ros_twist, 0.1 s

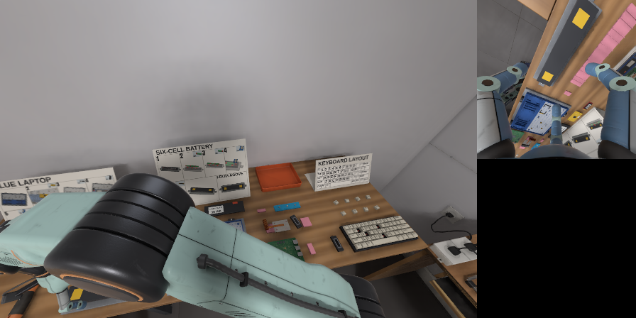R 299 537 169, 0 1 -100, 98 -20 0, 100, tips 0 -59 146, 50 29 147, -50 29 146. Base. Camera 45 181 754, 67 -25 -70, -35 -94 0

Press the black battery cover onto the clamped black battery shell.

finished: true
